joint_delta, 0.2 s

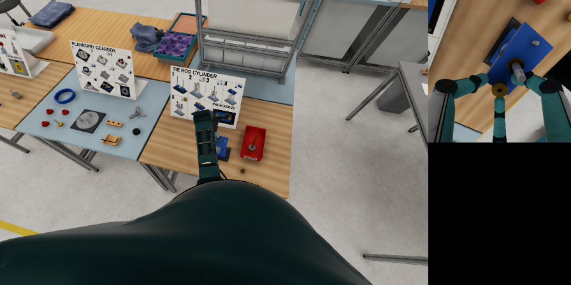R joints -19 22 80 -12 -62 -163, 551 141 958, 1 0 -100, -100 -6 -1, 42, tips 0 -29 152, 26 15 153, -25 14 152. Torso joints 842. Base. Camera 95 14 1720, 48 11 -87, 21 -98 0

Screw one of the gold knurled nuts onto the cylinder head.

R500499501500500500499t500502500i498498500m502499500 B500500500
